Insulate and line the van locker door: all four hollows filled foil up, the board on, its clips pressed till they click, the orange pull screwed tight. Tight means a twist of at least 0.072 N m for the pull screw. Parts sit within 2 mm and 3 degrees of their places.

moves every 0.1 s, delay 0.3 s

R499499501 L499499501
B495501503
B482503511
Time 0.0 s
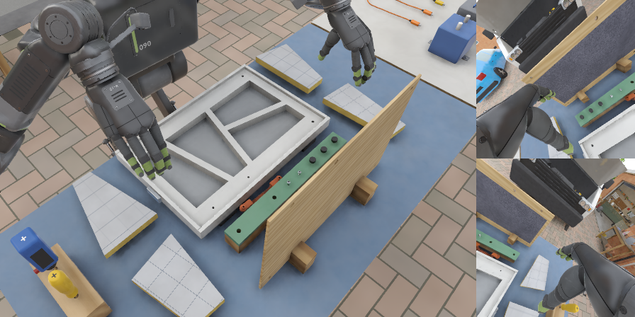C553 R458634359499600500566501425096t515488623i521606624m504606625r487607622l472604602e385637363 L561653434500600499436501576096t515512623i521394624m504394625r487393622l472396602e560649513

B467505519
B460506523
B463505521
B476503513
hold
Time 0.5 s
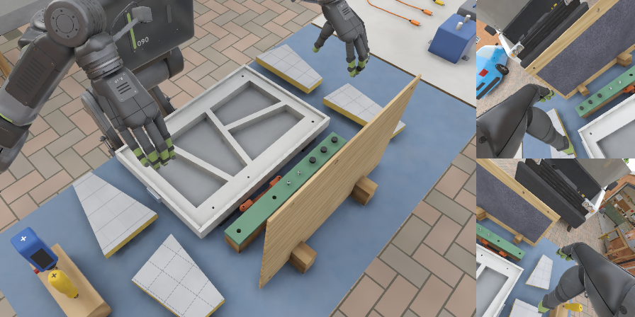C553 R457634374500600500570500429096t515488623i521606624m504606625r487607622l472604602e384637371 L555652455500600499431501573096t515512623i521394624m504394625r487393622l472396602e552649530

hold
hold
hold
hold
hold
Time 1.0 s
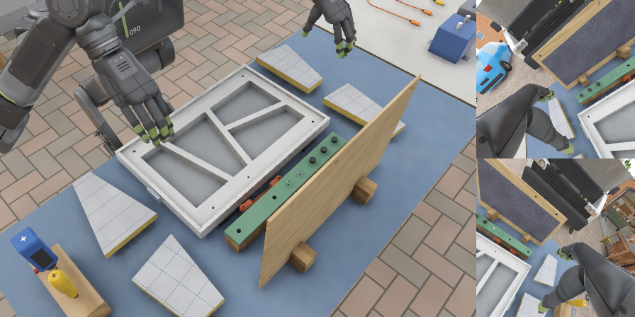C553 R458635375499600501571502430096t515488623i521606624m504606625r487607622l472604602e384637375 L555653457500600500430500572096t515512623i521394624m504394625r487393622l472396602e547649537

hold
hold
hold
hold
R499501501 L499501501e500505497
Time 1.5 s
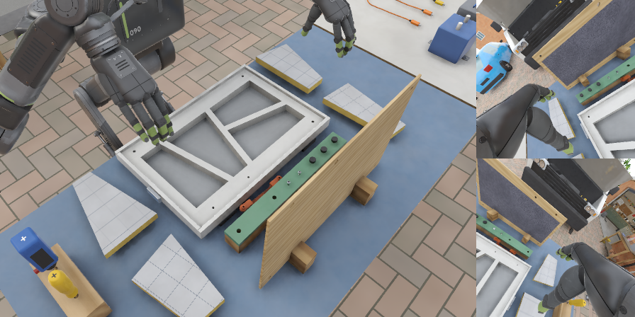C553 R457634376499600501571501430096t515488623i521606624m504606625r487607622l472604602e384637375 L554653459500600499430501572096t515512623i521394624m504394625r487393622l472396602e547649537

R499508501e494502499 L499508501e500519492
R500516500e492507498 L500516500e501531487
R500518500e496512497 L500518500e502533486
R499513501e498511497 L499513501e501527487
R498503502e498503499 L499503502e500516489
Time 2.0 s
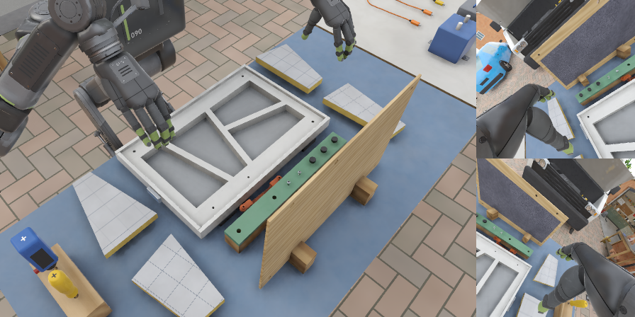C553 R457638376499600500571501430096t515488623i521606624m504606625r487607622l472604602e382639374 L554657458500600499430501572096t515512623i521394624m504394625r487393622l472396602e547657534

R497497503 Le499506493
hold
hold
hold
hold
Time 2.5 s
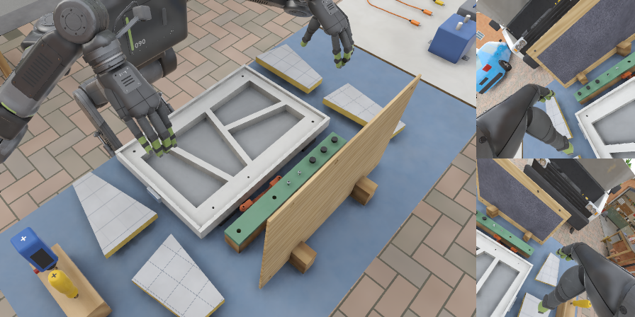C553 R457641376500600500571501430096t515488623i521606624m504606625r487607622l472604602e381641374 L554660459500600499430501572096t515512623i521394624m504394625r487393622l472396602e547665530

L499499501t500503499i500496498m500499499
Lt499510495i500489494m500492496r500496498l500498499
Lt499517490i500483489m500488492r500492495l499493495
Lt501519487i500479485m500481487r500483489l499487490
Lt502514489m500487490r500481486l499486488
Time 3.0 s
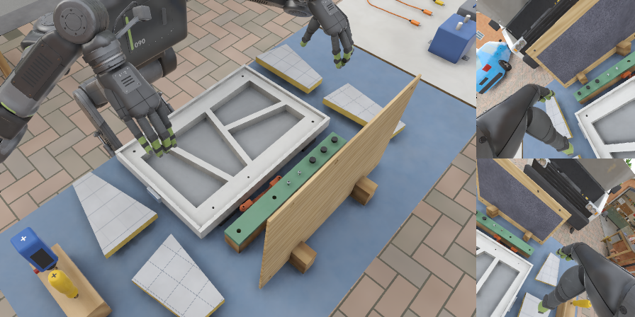C553 R457642376499600501571501430096t515488623i521606624m504606625r487607622l472604602e381641374 L554660459500600499430501572096t514519620i521390622m504389623r487391620l472394602e547665530

Lt500508493i500492492m500490493r500487490l498486486
Lt501503496m500494495r500493494
Lt498501498r500497497
Lt500500499l499498497
Rt500497499i500504498m500501499
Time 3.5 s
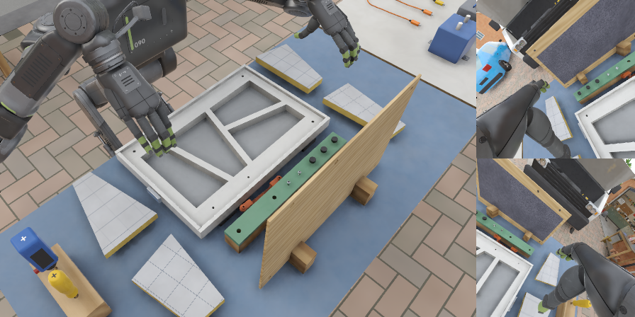C553 R457642376499600501571501430096t515488623i521606624m504606625r487607622l472604602e381641374 L554660459500600499430501572096t515536607i521371608m504371610r487371606l470377586e547665530

Rt499490495i500512494m500508496r500504498l500502499 Ll500498498
Rt500482489i500519488m500514491r500508495l499507495
Rt500481486i500520486m500515489r500518488l499513490
Rt501486488i500514487m500515488r500519486l499514488
Rt501493493m500511491r500513490l498514486
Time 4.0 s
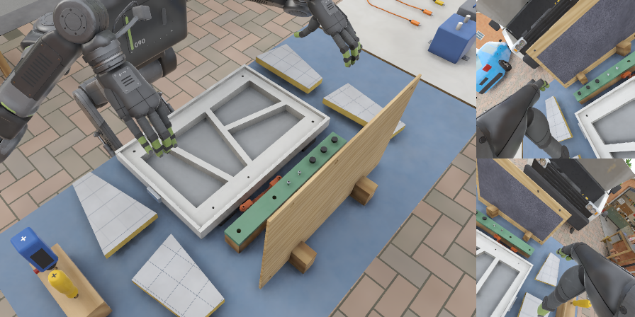C553 R457642376499600501571501430096t515474616i521619617m504617619r487613618l472608600e381641374 L554660459500600499430501572096t515536606i521371607m504369608r487369604l469375584e547665530

Rt500497497m500507495r500507494
hold
R499500501500501500500t500502502i500498502m500498502r500497502l501497503 L500499501500501500500t500498502i500502502m500503502r500502502l501502502
R495503502500505500500t500507507i500492507m500492507r500491508l502491509e493497501 L500502506500506500500t500493507i500507507m500508507r500508507l502506507e501499513
R488509503500511500500t500512510i500488510m500488510r500488510l502488511e485494502 L499505513500512500500t500488510i500511510m500512510r500512510l502509510e501497530
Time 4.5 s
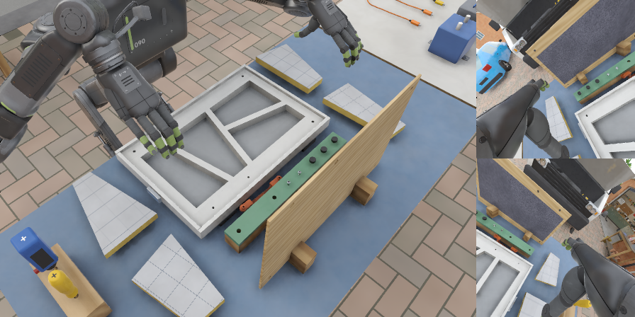C553 R457642376499600501571501430096t515464606i521630607m504630608r487630605l470623586e381641374 L554660459500600499430501572096t515536606i521371607m504369608r487369604l469375583e547665530

R479514505499520500500t500511508i500488509m500488509r500488509l501495505e477491504 L499509523500520500500i500513509m500512509r500512509l502508508e499494548
R472520506500526500500t500509505i500487508m500488508r500489507l500496503e473488506 L499511531499528500500t500492505i500508505m500511507r500511507l501510508e494498557
R468525507500530500500i500494504m500495504r500494504e474486508 L500514536499533500500t500495503i500507504m500505504r500505503l500504504
R466528508500533500500t500504502i500496503m500495503r500496502e478488507 L500516536500535500500t500496502m500503503r500503502l500503503
R465528506500534500500t500504502i500498501e480487509 L501517536500535501500t500496502r500501501
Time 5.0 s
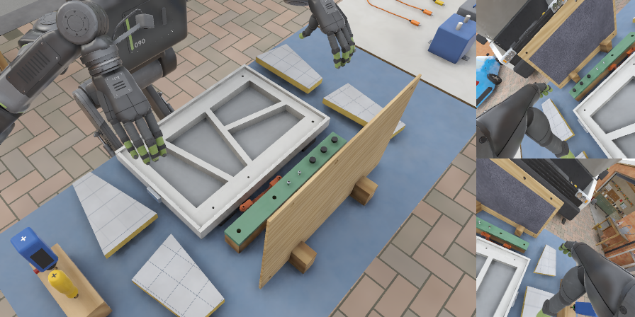C553 R447650378500600501544501410096t515478617i521613620m504614621r487613618l473608600e371637375 L554665469500600499460501592096t515523617i521385618m504386620r487385617l472388596e547663548

R465527505500533500500t500502501i500496501m500496501e479482510 L500518536500534501500i500504502m500504501
R465526505500532500500t500495497i500499500m500499500e479477512 L499520536500534500500t500504498i500500501m500501500
R465526505500532500500t500501501e485476513 L498523536500534500500t500500499i500501501m500501500
R465531505501533501500t500511504i500497501m500498501e487481510 L498528534500532501500t500499500i500499499m500499499
R465537504501533501500t500526506i500489503m500493501e491493506 L499532531500530501500
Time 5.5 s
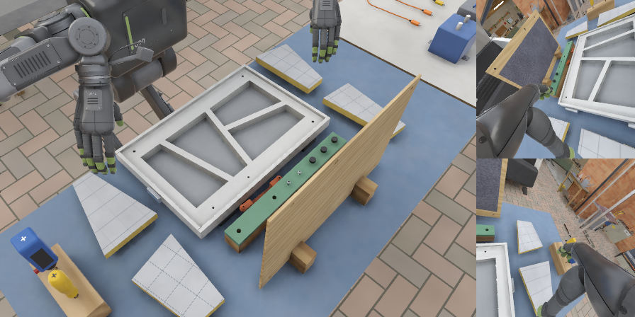C553 R429665381501600500484500401096t515479618i521609622m504610623r487611619l473607601e359629381 L555675487500600499524501597096t516520619i521389622m504389622r487387618l472390598e539664571

R469540504500530501500t500499500i500503499m500501500e495503501 L500537526500526500500t500499501m500499500
R475542505500524501500t500492498i500505499e498512497 L501540521501521500500
R481541504500518501500t500488497e499513496 L501542515501515500500
R485540503500514500500 L500541510500510500500e494512503
R489538502500510500500 L500533505500506500500e495514501
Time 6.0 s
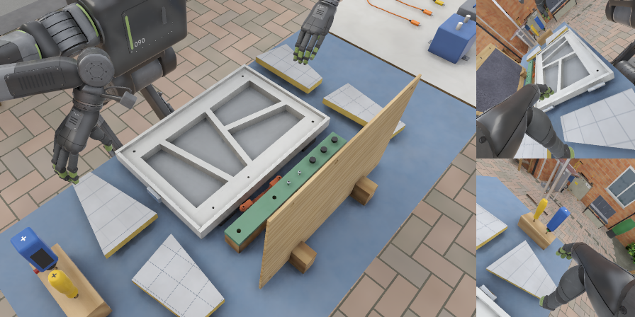C553 R414684384501600500439500421096t515488622i521609622m504609624r487611619l473607601e354627383 L555693500499600499564502577096t515518620i521388621m504387622r487387618l472390598e533664580

R492538501501507500500 L500524502e497511499
R495533500501504500500e505513496 L500513500501501499500
R497523499e503511497 L500504500
R498513499
hold
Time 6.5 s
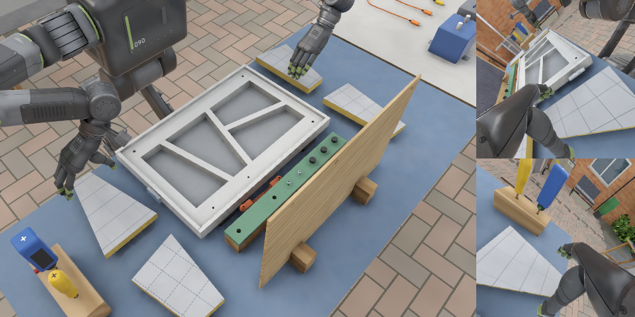C553 R408706385500600501425501433096t515484621i521610622m504610623r487611619l473607600e356634381 L555709502499600500572501570096t515518620i521388621m504388622r487387618l472390598e531670581

hold
hold
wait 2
R500499500 L499498499
hold
hold
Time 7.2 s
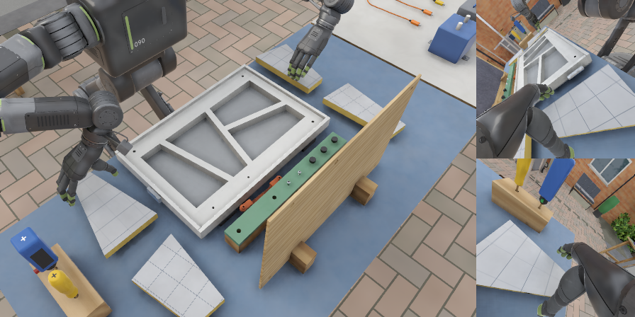C553 R408708384500600501426501433096t515484621i521610622m504610623r487611619l473607600e356636381 L555709502499600500572501570096t515518620i521388621m504388622r487387618l472390598e531669581

R499508499 L499508498
R499517498499500500500 L498516497
R499519497 L498518497
R499516498 L499515499
R499509499 L499509500
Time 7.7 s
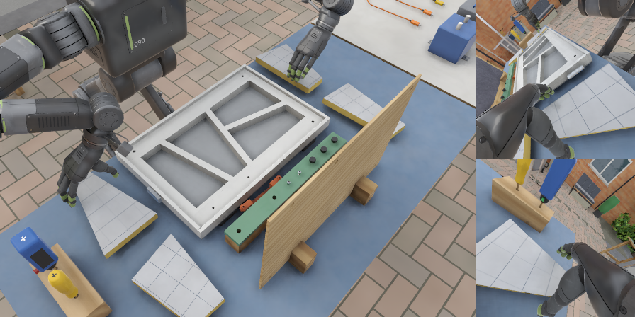C553 R408713384500600500426500433096t515484621i521610622m504610623r487611619l473607600e357637380 L555713501499600500572501570096t515518620i521388621m504388622r487387618l472390598e531671580

R500502500
hold
hold
Rt500502502i500497502m500497502r500498501l499496503 Lt500498501i500501501m500503501r500502502l500507505
Rt500504502i500495503m500495502r500496502l500494504 Lt500496503i500504503m500506503r500505503l500509506
Rt500505502i500494502m500495501r500496502l500495503 Lr500505503
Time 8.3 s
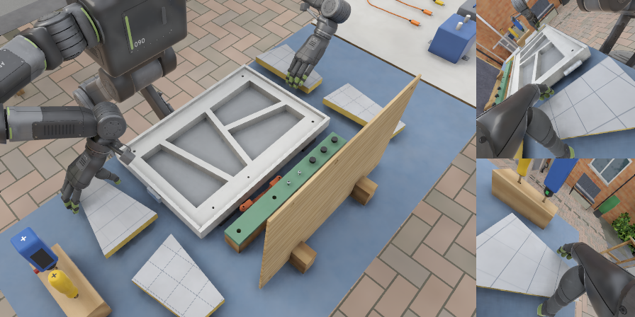C553 R408716384500600500426500433096t515484621i521610622m504610623r487611619l473607600e358638380 L555717501499600500572501570096t515518620i521388621m504388622r487387618l472390598e531673580

Rt500505502i500495502m500495501r500496502l500496502 Lt500495502i500507503m500505502r500506502
Rm500494500r500496501l500497502 Lt500494502i500507502m500505500r500506501l500504502
Ri500495501m500495500r500494500 Li500505502m500505500r500505500
Rt500502501m500495500l500498501 Li500503501m500505500r500505500
Rt500506501i500496500m500495500r500496500l500495502 Li500506500m500506500r500505500l500501501
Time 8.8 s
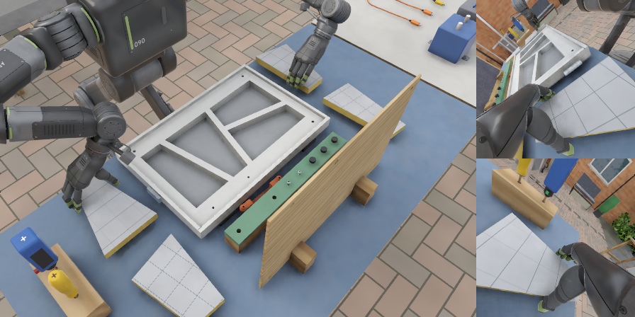C553 R408716384500600500426500433096t515490624i521603625m504603625r488605622l472599605e358638380 L555716501499600500572501570096t515512623i521396625m504395625r487395622l472399604e530673580

Ri500496499m500495500r500495500l500495502 Lt500496501m500506500r500505500
Ri500496500m500495500r500495500l500495502 Lt500493500i500504499m500506500r500505500l500502501
Rt500499500i500501500m500495500r500495500l500494501 Lt500498500i500499500m500506500r500505500l500505502
Ri500499501m500499500r500494500l500497500 Lt500496501i500504501m500502500r500506500
Rt500506501i500494500m500499500r500494500l500503499 Lt499487503i500508501m500503500
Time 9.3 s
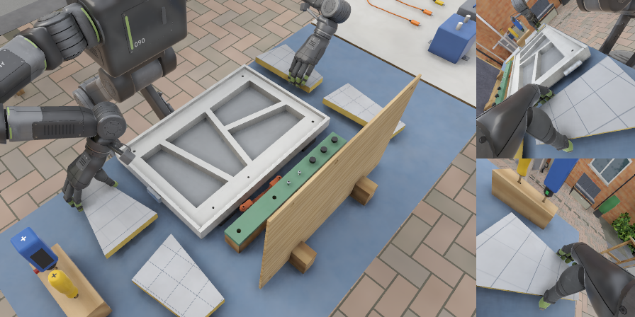C553 R408716384500600500426500433087t515494625i521597625m504594625r488596621l473590609e358638380 L555716501499600500572501570089t516507624i521403625m504404625r488404622l472404607e530673580

Rt500516503i500489501m500497500l499506498 Lt500477503i500511501m500504500r500502500
Rt500522503i500488501m500495500 Lt500476503i500510501m500505500r500502500
R500497500i500488501m500495500 Li500512501m500507500l500501500
R500488500i500486501m500494500r500496500l499502499 Lt499478502r500504501
R500476500 Lt499479502
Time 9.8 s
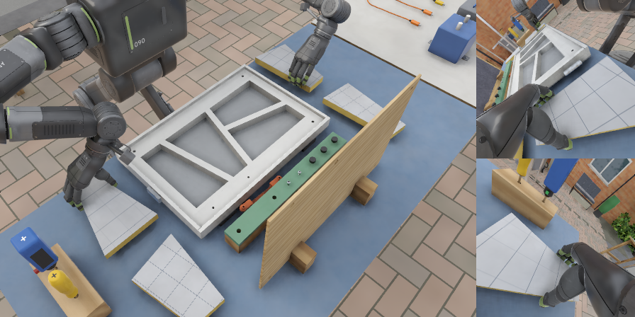C553 R408716384500600500426500433082t515497625i521595625m504593625r488590621l473588610e358638380 L555716501499600500572501570086t516505625i521404625m504404625r487405621l472408608e531673580

R501465499500501500500
R503460500500505500500 Lr501503500
R512465505500514500500
R522476510500524500500
R529487512500531500500
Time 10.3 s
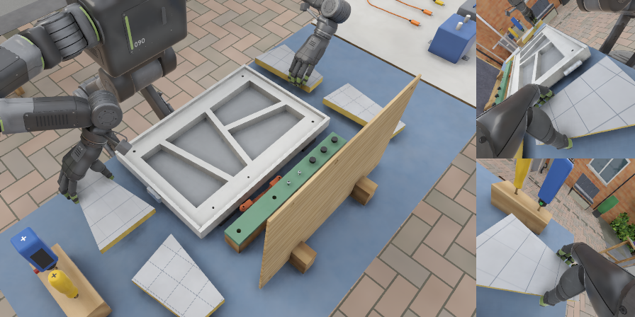C553 R408702384501600500423500436082t515497625i521595625m504593625r488590621l473586610e355635381 L555716501499600500572501570086t516505625i521404625m504404625r487405622l472409608e531673580

R530496513500535500500e548485491
R530501514499537500500
R529502515499536500500
R528502515500536499500
R528502515500536499500
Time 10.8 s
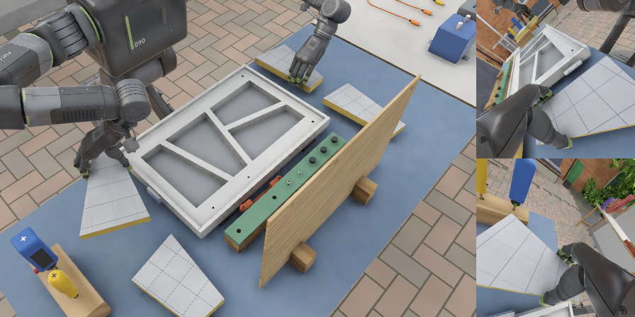C553 R424696390500600498400500494082t515497625i521595625m504593625r488590621l473586610e377626376 L555717501499600500572501570086t516505625i521404625m504404625r488405622l472409608e531673580

R529502515500537500500e523498500 L499499500
R530502515499537500500
R531501514499536500500
R530501513500536500500
R528501512500536500500
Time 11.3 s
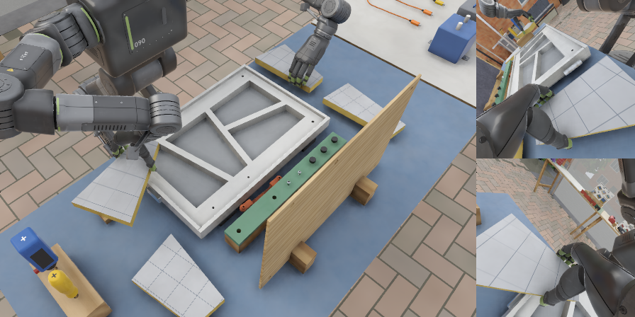C553 R440696398498600497418500558082t515497625i521595625m504592625r488590621l473586610e392626376 L555717501499600500572501570086t516505625i521404625m504404625r488405622l472409608e531673580

R527502513499537500500 Lt498480502m501508500r500503500
R528502514499537500500e502500499
R530501514500536500500e502499500
R531501513500536500500e502497502
R531502513500537500500t500517502
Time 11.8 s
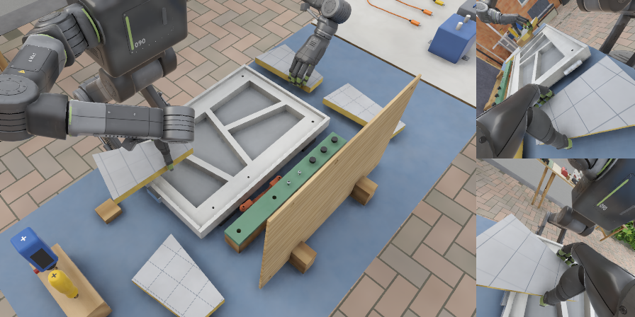C553 R456697406495600498472500596082t515497625i521595625m504592625r488590621l473587610e396627376 L555717501499600500572501570086t515505625i521404625m504404625r488405621l472409608e531673580

R530502513500536500500
R530502514500536500500
R530503514500536500500
R528504513500535500500
R524507510500530499500
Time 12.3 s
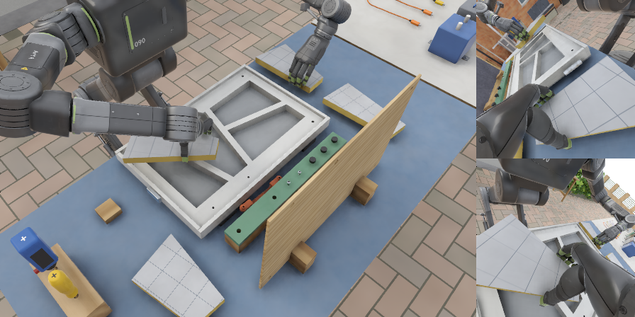C553 R471698413494600501532501595082t515497625i521595626m504592625r488589621l473587610e398625376 L555717501499600500572501570086t515505625i521404625m504404625r488405621l472409608e530673580

R519511508500524499500 Lt500480502i499513501r500504501
R512515505500515499500
R505516503500507499500
R500511501500503500500 Lr500503500
hold
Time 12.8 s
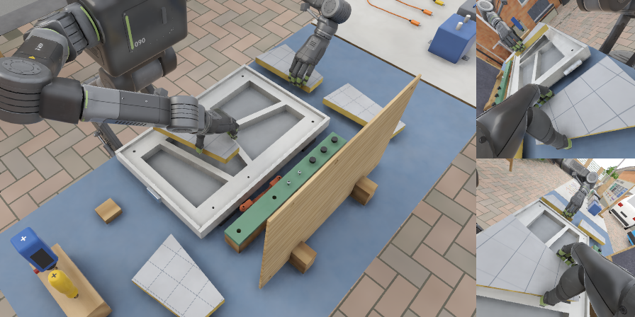C553 R483704418495600504573501568082t515497625i521595626m504592625r488589621l473587610e403619379 L555717501499600500572501570086t515505625i521404625m504404625r487405622l472409608e530673580

hold
hold
hold
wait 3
R500505501502499501500
R501510501503499502500
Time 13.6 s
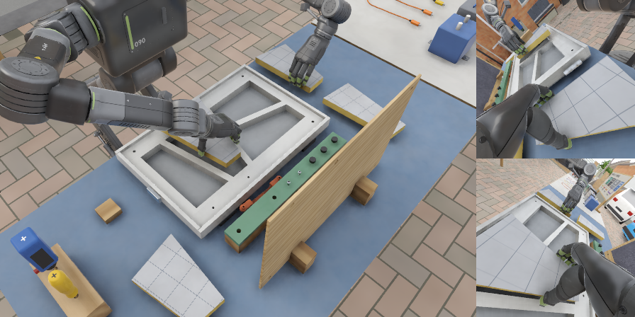C553 R483705418495600504574501567082t515497625i521595626m504592625r488589621l473587610e405620379 L555717501499600500572501570086t515505625i521404625m504405625r487405622l472409608e530673580

R502511499502499502500
R503509497
R504504495 Lt501480502m500507500
R506499494
R507498493t499516502i499486501
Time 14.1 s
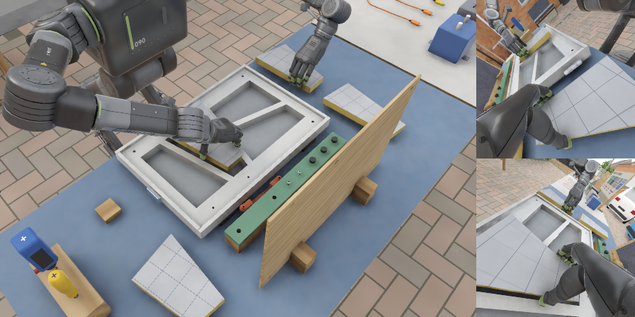C553 R485711418492599507573501568082t515497625i521595626m504592625r488589621l473588610e407624378 L555717501499600500572501570086t515505625i521404625m504405625r487405622l472409608e530673580

R506500493
R502501496498500498500
R499500500496500496500
R497500501495500495500
R497500501496500495500
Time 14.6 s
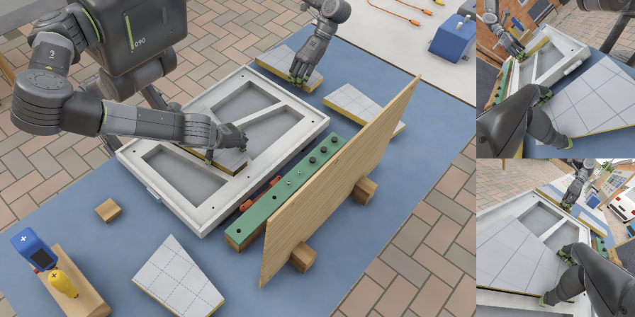C553 R488711415494600505573501568082t515496625i520594626m504592625r487589621l473588610e409626378 L555717501499600500572501570086t516505625i521404625m504405625r487405622l472409608e530673580

hold
hold
hold
Rt500508502i500493501m500498500r500498500l500501500 Lt499480502
Rt501500500i499500500m500499500r500499500l500499500
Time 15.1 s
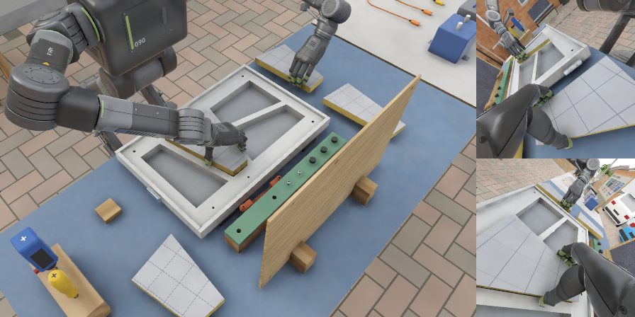C553 R488711415499600500573500568082t515496625i520594626m504592625r487589621l473588609e408624378 L555717501499600500572501570086t516505625i521404625m504405625r487405622l472409608e530673580

Rt501500500i500501500m500501500r500501500l500501500
Rt499500500i500502500m500502500r500502500l500502499
Rt499500500i500502500m500503500r500503500
Rt500498500i500503500m500503500r500504500l500503499
Rt500492496i500510498m500513500r500510500l499511495
Rt500485493i501515495m500518496r500521497l500516492
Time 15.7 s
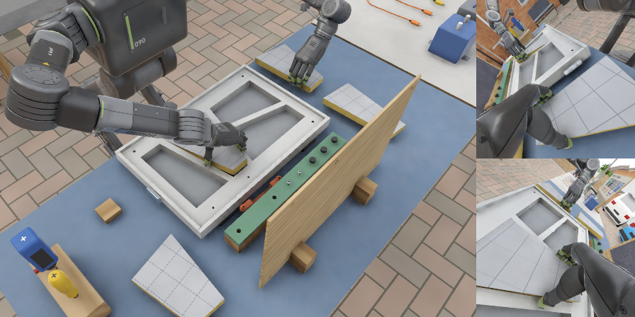C553 R488711415499600501573500568086t515493625i520596626m504593625r487590621l473589609e408624378 L555717501499600500572501570086t516505625i521404625m504405625r487405622l472409608e530673580

Rt498485493i501514494m500517495r500518496l500518489 Lt498480502i500513501
Rt500492496m500509495r500513495l500512492
Rt501499499l500507495
hold
R499493500 L499493499
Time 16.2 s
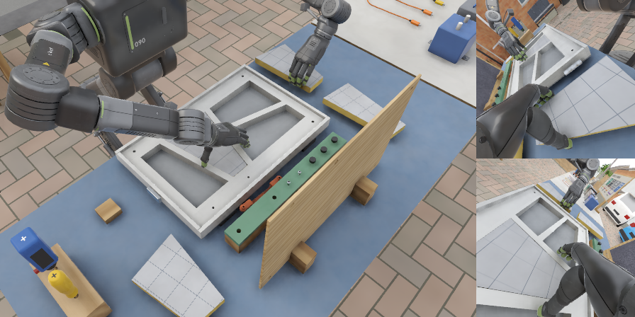C553 R488711415499600501573500568096t514478618i521614620m504614621r487613618l472610598e408624378 L555717501499600500572501570086t515505625i521404625m504404625r487405622l472409608e530673580

R499482500 L499482499
R497470496500496500500 L499472499500499500500
R494460489500488500500 L498466498
R490463481500478500500 L495463491500494500500
R485477474500470500500 L491467482500486501500
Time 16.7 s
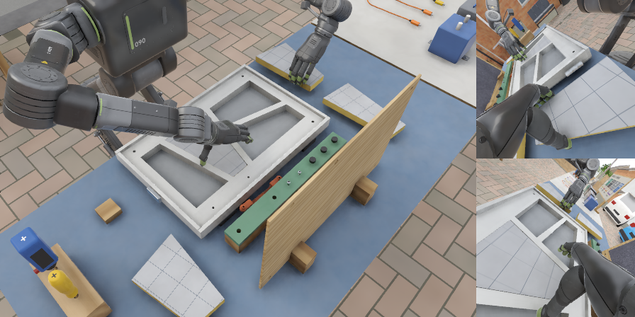C553 R488704415499600500572500569096t516479618i521615619m504615620r487615616l472613596e406621379 L555710501499600500571501570086t515505625i521404625m504404625r487405622l472409608e531671580

R482488469500465500500 L486476472501478501500
R481493469500464500500 L482489464501471501500
R480496469500464500500 L479498459500467501500
R479498469500464501500 L479502459500466501500
R479499469500464501500e518504503 L479502458500466501500
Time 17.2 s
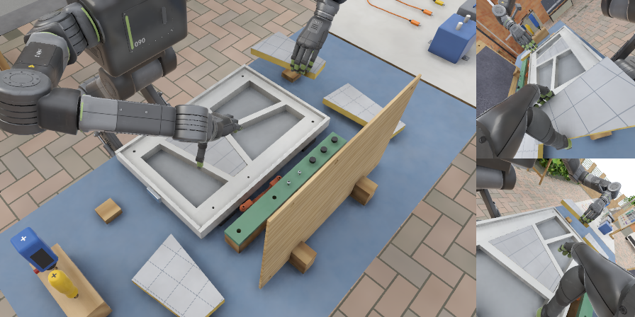C553 R480692400500600500525500597096t516479618i521615619m504615620r487615616l472613596e403627376 L550697490498600501546500589086t515505625i521404625m504404625r487405622l472409608e533669578

R479499469500464500500e515500504 L480501456500466501500
R479500468499464500500 L480501456499466501500
R479501468499464501500 L480502456499466501500
R480500468499464501500 L479502458499467501500t500481502
R481498468499464501500 L479499460499468500500
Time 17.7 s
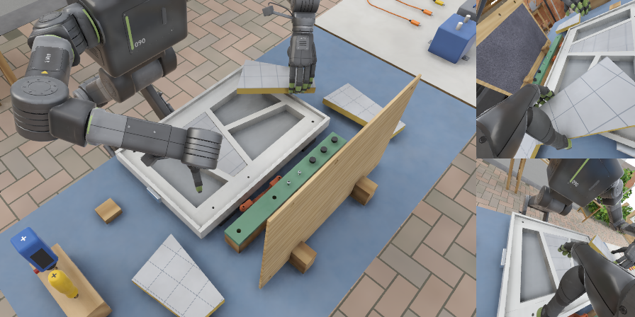C553 R471692385501600500466500594096t516479618i521615619m504615620r487615616l472613596e410629378 L540698471496600500491500600086t515505625i521404625m504404625r487405622l472409608e537678563

R481498469499463501500e506491504 L481501465499471500500
R481498470499464500500e503487503 L484507472500477500500
R482498472499464500500e497490501 L489512482500485500500
R482499472499464501500e492494500 L494514492500493500500
R484499471499464501500e489495497 L497512499
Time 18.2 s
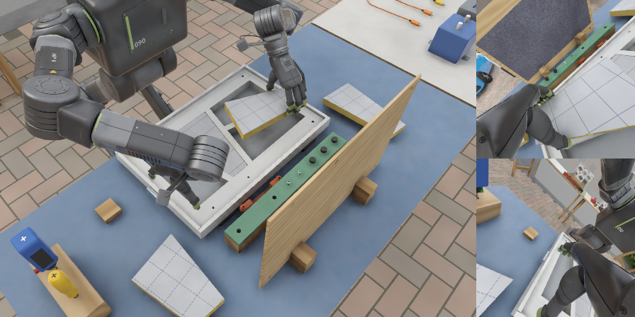C553 R461692367501600500415500552096t516479618i521615619m504615620r487615616l472613596e413627379 L529700450495600496438500578086t515505625i521404625m504405625r487405622l472409608e537690532

R487499468500463500500e486495498 L499506501
R495498465500464500500e490496499 L499501501499500500500
R505499461499464500500e499498500 L499500501
R519499457499465500500e510502501
R533502455499467500500e523510504
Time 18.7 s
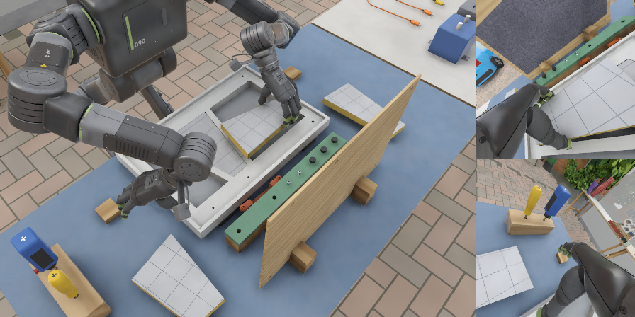C553 R453691351501600501401501488096t516479618i521615619m504615620r487615616l472613596e406624378 L526705447496600495430500571086t515505625i521404625m504405625r487405622l472409608e535693530

R542506454498468500500
R545509454498470500500
R537518461499474500500 Lt501481502
R524531473498482499500
R513534485498490499500
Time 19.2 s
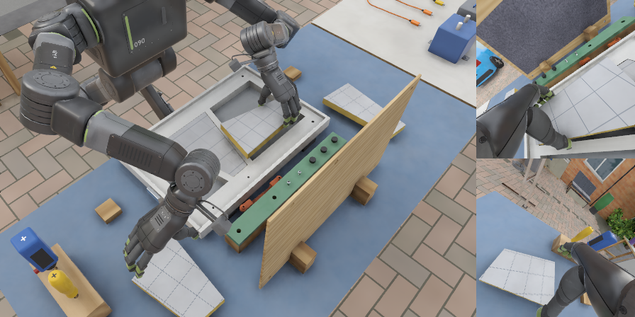C553 R467693327500600502426501433096t516479618i521615619m504615620r487615616l472613596e419630380 L526705447496600495430501571086t515505625i521404625m504405625r487405622l472409608e535692530

R506528493499495499500
R502516498
R500507500
hold
R500499501499500500500 L500499501
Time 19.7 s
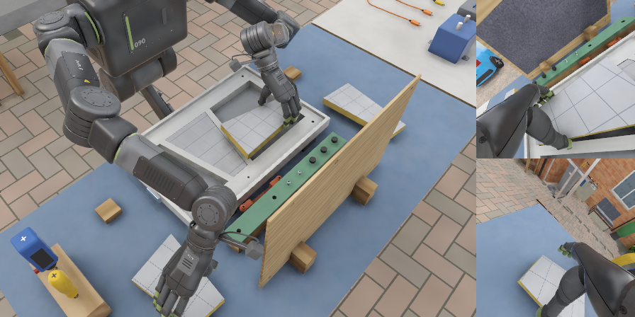C553 R477707317500600502444501417096t516479618i521615619m504615620r487615616l472613596e427641383 L526705447496600495430501571086t516505625i521404625m504405625r487405622l472409608e535692530

hold
hold
R499499501
hold
R499498502 L499499502
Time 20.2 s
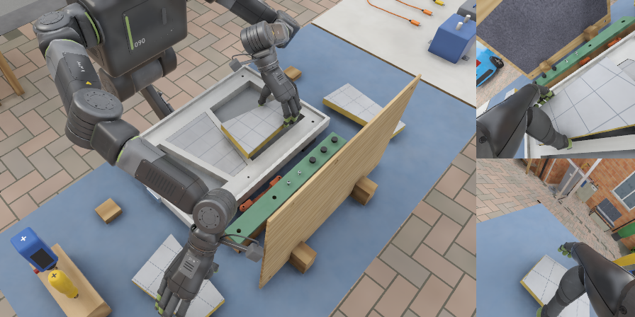C553 R477708317500600500444500417096t516479618i521615619m504615620r487615616l472613596e427642383 L526705447495600495430501571086t516505625i521404625m504405625r487405622l472409608e535692530

hold
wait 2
R499509499 L500505500499502501500
R499518498 L500511500498504501500
R499520499 L501512501498503501500
R500514500 L503509503
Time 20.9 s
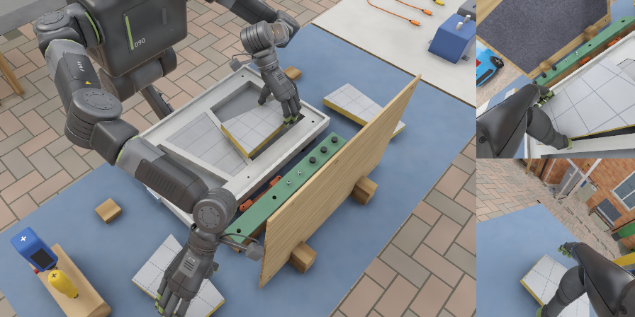C553 R477708317500600500444500417096t516479618i521615619m504615620r487615616l472613596e428642383 L526705447495600495430501572086t516505625i521404625m504405625r487405622l472409608e535693531

R500508501 L506505505
L508501507
L508499508500501500500t499482502i499514501r501503500
L508499508
L505500505502500498500
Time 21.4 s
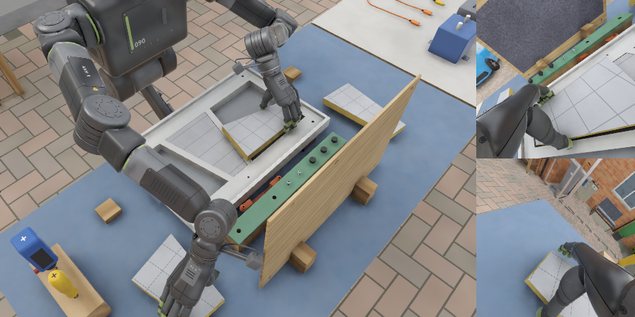C553 R477717316500600500444500417096t516479618i521615619m504615620r487615616l472613596e430647384 L529711448494600493433501574086t516505625i521404625m504405625r487405622l472409608e534694537

L500501502503499495500
L498501500504500494500
L498501500504500496500
L498500500502500498500
hold
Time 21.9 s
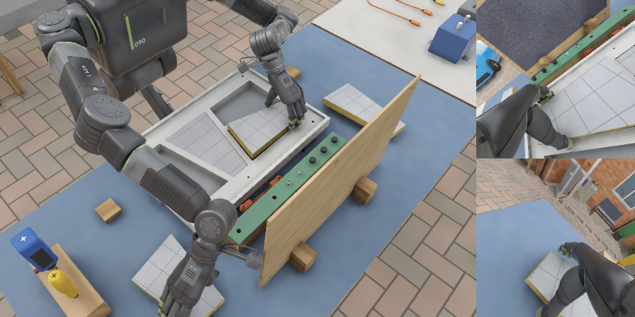C553 R477717316500600500444500417096t516479618i521615619m504615620r487615616l472613596e430647384 L531711450498600496433502574086t515505625i521405625m504405625r488405621l472409608e535693538

hold
Rt500502501i500496502m500498501r500498501l500498502 Lt500486502i500510501m500505500l501501501
Rt500504503i500494503m500496503r500496503l500496503 Lt500495501i500503501m500502500r500501500l500500501
Ri500495503l500495503 Lt500501500i500499500m500499500r500499500
Ri500496503m500496503r500496503l500496503 Lt500501500i500499500m500499500r500498500l500499499
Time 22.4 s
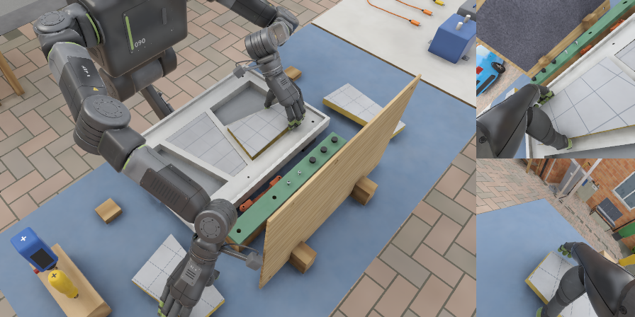C553 R477717316500600500444500417096t516480618i521614620m504615620r487615616l472613596e429647384 L531712450501600499433502575086t515505624i521404625m504405625r488405621l472408608e535693537

Rt500505503i500496503m500495503r500495503l500495504 Lt500501500i500499500m500498500r500498500
Ri500494502m500495502r500494502 Lt500501500i500498500m500498500r500497500l500497499
Rt500505502i500494502m500495501r500494501l500495503 Lt500505499i500493499m500493500r500493500l500494498
Rt500506502i500495501m500495501r500495500l500497502 Lt500510496i500489497m500488498r500487498l499486493
R499499501t500501500i500502499m500495500r500494500 Li500490497m500489498r500489498l499483491
